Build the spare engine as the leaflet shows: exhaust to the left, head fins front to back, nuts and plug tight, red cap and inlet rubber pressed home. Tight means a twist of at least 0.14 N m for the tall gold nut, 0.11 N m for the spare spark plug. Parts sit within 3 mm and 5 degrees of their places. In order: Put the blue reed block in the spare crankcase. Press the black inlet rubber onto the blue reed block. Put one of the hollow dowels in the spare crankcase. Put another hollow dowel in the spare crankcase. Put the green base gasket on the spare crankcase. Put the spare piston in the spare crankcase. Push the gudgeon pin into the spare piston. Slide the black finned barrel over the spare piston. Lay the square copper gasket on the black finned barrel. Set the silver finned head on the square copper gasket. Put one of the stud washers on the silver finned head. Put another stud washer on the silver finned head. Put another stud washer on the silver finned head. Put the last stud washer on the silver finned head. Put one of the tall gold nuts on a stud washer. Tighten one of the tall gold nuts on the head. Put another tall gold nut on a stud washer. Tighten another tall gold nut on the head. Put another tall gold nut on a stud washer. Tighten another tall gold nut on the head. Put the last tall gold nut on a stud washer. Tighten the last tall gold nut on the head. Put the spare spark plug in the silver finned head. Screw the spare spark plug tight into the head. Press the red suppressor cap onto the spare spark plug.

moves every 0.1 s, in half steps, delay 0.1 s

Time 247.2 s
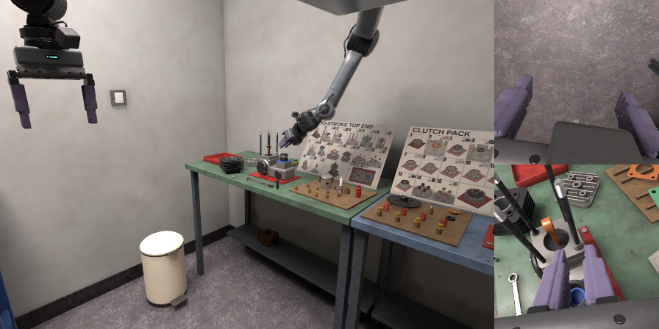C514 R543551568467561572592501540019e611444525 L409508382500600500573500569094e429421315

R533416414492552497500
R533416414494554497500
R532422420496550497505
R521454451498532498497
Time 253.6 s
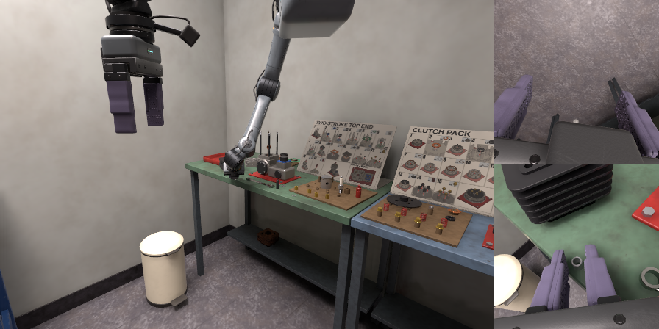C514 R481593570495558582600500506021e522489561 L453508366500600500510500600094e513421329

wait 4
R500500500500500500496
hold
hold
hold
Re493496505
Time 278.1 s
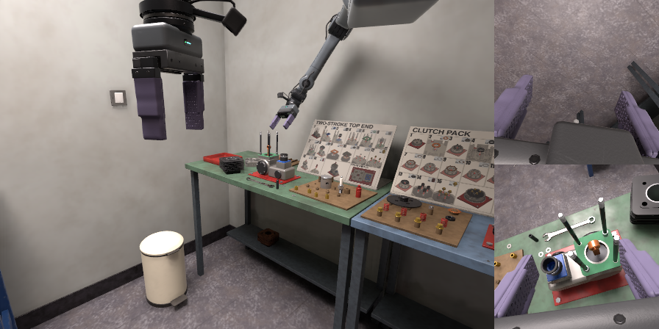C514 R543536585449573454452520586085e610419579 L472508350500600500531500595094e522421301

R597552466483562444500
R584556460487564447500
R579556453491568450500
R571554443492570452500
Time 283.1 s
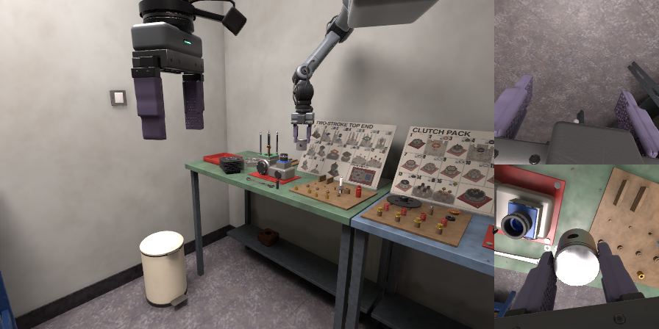C514 R556544553500600500591500459046e604423579 L472508350500600500531500595094e522421301

R434428564500524500500
R434432564500526500500
R427444568500526500500e469492505
R424462572500528500500e453500504
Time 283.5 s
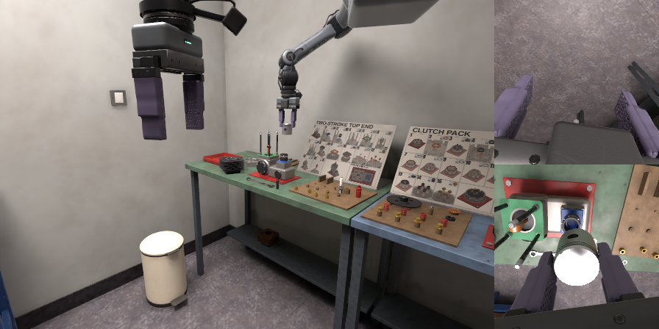C514 R541529568500600500581500442046e601420580 L472508350500600500531500595094e522421301

R427500570502528500500e439514501
R437542560502524500500e427526497
R459580536500514500500e434536493
R485598516e455546488
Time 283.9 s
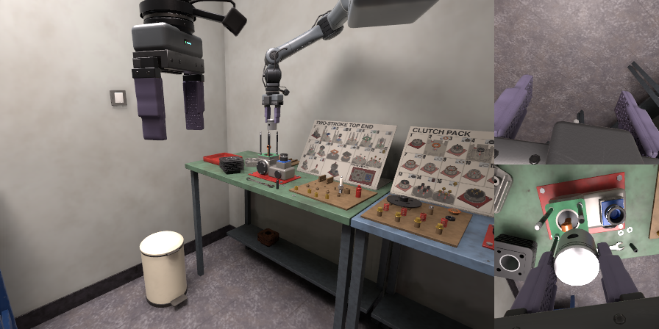C514 R526532582500600500569500427046e586425579 L472508350500600500531500595094e522421301

R502574502502500500500e477538490
R502536498e493516495
R500512502e494504499
hold
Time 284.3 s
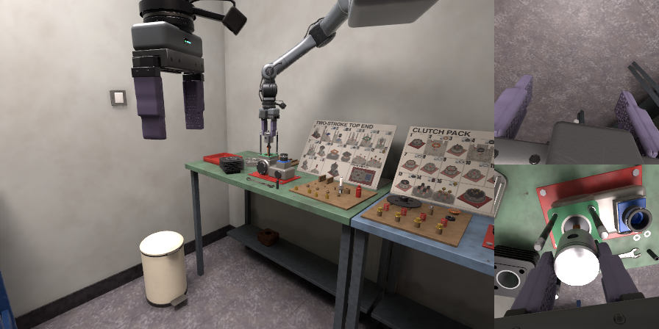C514 R525546583500600500568500427046e582430578 L472508350500600500531500595094e522421301

hold
hold
R502508498500498500500
R502516498
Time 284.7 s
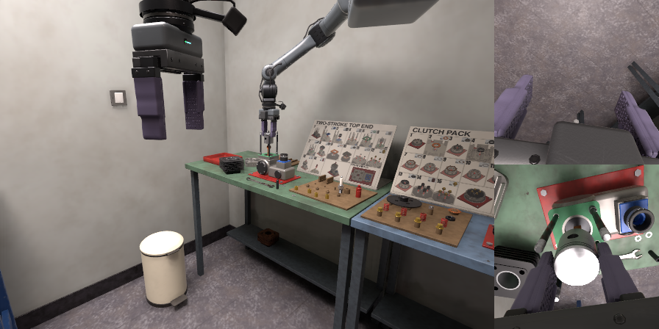C514 R525546583500600500568500427046e582430578 L472508350500600500531500595094e522421301

R502518498
R500516498
R500516500
R500514500
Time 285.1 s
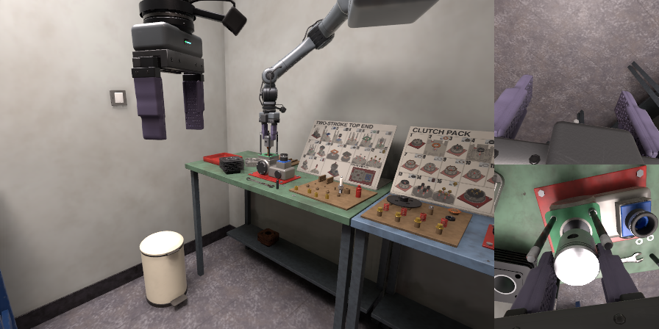C514 R526551582500600500569500427046e581432577 L472508350500600500531500595094e522421301

R500508500
hold
hold
hold
R500516500
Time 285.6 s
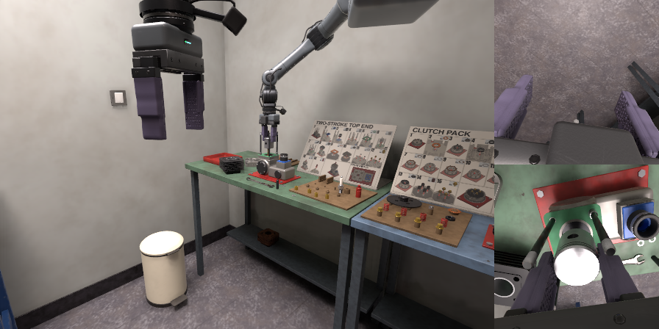C514 R526552582500600500569500427046e581433577 L472508350500600500531500595094e522421301

R500530500
R500526500
R500514502
R500506500
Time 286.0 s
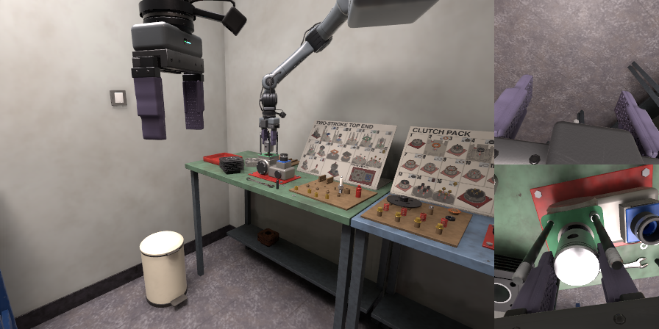C514 R525557583500600500569500427046e578436576 L472508350500600500531500595094e522421301

hold
hold
R502502500500498500515
R502502500500498500508
R502502500500500500500
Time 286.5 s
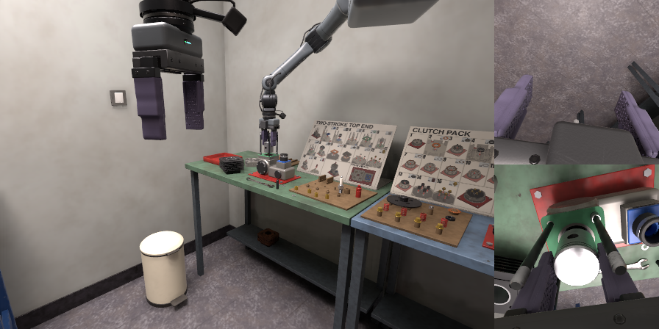C514 R525557583500600500569500428046e578436576 L472508350500600500531500595094e522421301

hold
hold
hold
R498496500
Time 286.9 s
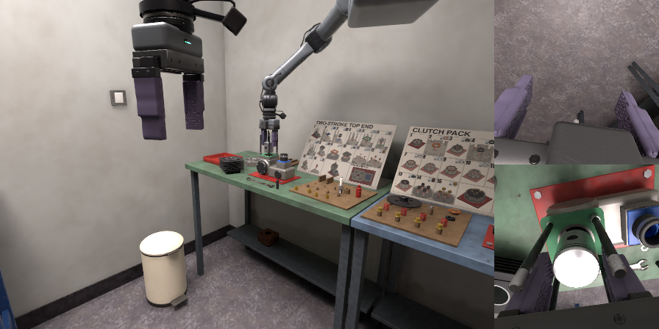C514 R526557583500600500569500428054e579436576 L472508350500600500531500595094e522421301

R498476500
R502450500500500500470
R513418498500502498500
R530402491503502492500
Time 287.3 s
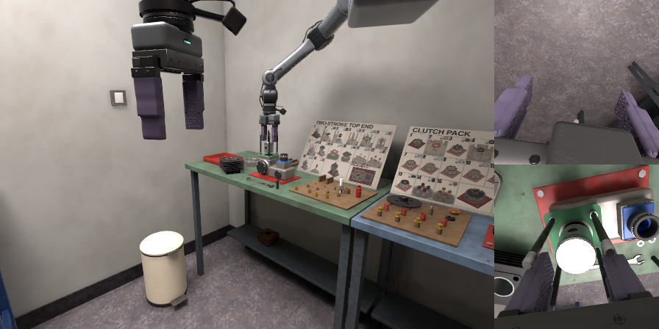C514 R527546582500600500569500427054e584430578 L472508350500600500531500595094e522421301

R567424479509504485500
R601460467512508478500
R619494460515510472500
R618518462517510473500e510500500
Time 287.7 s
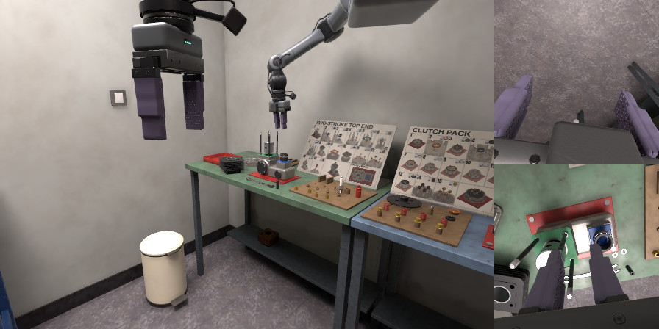C514 R546536576515598509565497424024e594424580 L472508350500600500531500595094e522421301

R614538461517508474500
R610548464516508476500
R610554464516508476500
R610554464516508476500
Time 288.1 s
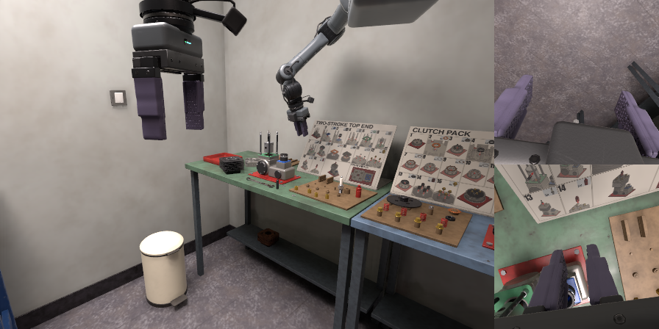C514 R571546568534592520559496419024e593429579 L472508350500600500531500595094e522421301

R608554464516508476500
R599550467516506478500
R560530480510504488500e478534488
hold
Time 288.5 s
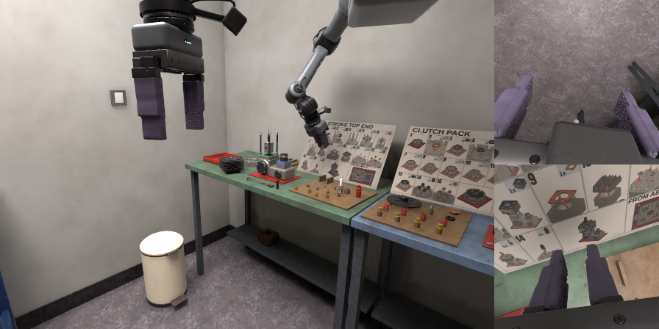C514 R591556561548583528554497416024e588440575 L472508350500600500531500595094e522421301

R497498504
hold
B501500501
R500500500 B505505509
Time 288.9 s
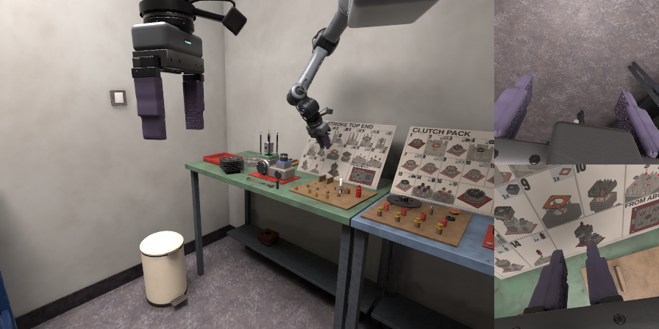C514 R591556562548583528554497416024e587439576 L472508350500600500531500595094e522421301

B513515523
B521526539
B527534552
B531540561
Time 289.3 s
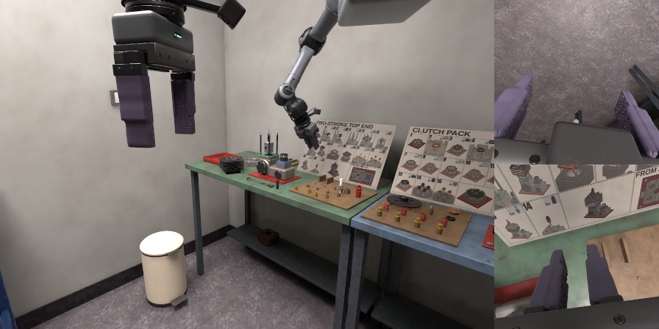C514 R566556555544583533563497423024e561439568 L471508331500600500520500598094e526421288

B534544565
B534545566
B532542563
B528536555
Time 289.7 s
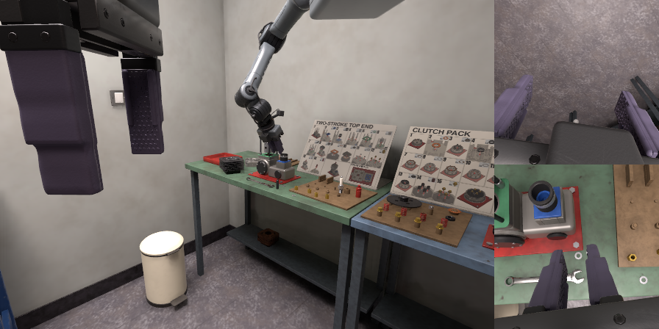C514 R522556533537583541577497437024e515439546 L474508295500600500500500600094e537421264

B523528543
B515519529
B507509513
hold
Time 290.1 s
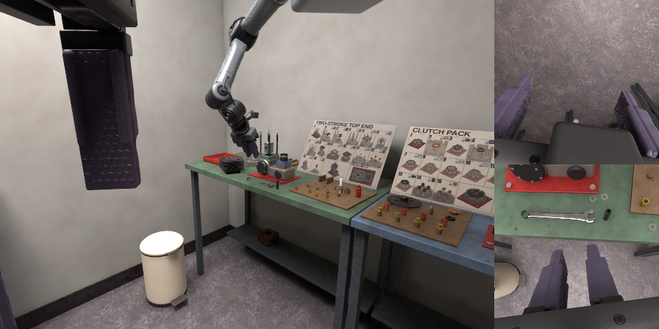C514 R503556520533583544583497445024e495439532 L478508278500600500490500600094e544421254

hold
hold
hold
hold
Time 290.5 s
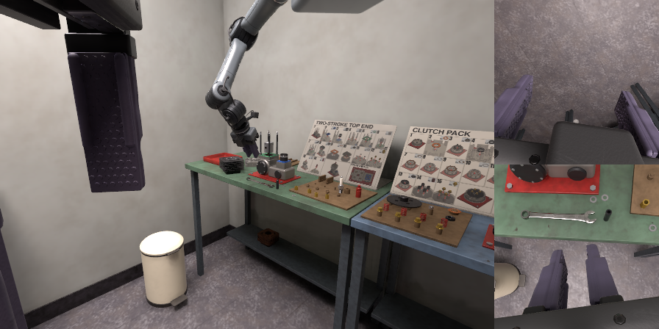C514 R504556521533583544583497444024e495439532 L478508279500600500490500600094e544421254

hold
R530522501507502497500
R560544504514504492500
R573554503516504491500
R568552504516504493500
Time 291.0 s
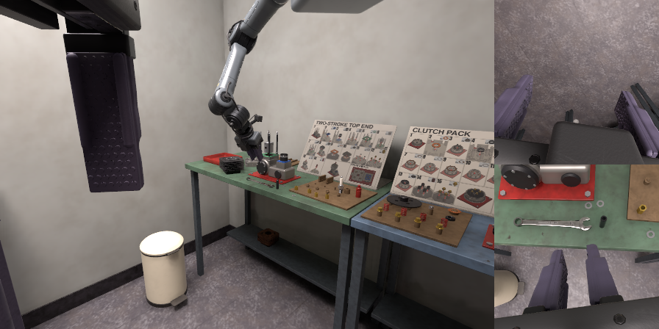C514 R513562521537579549582498443024e494448527 L479508279500600500490500600094e544421254

R566548504516504493500
R562542505513502494500
R538528501509502497500
R514510500
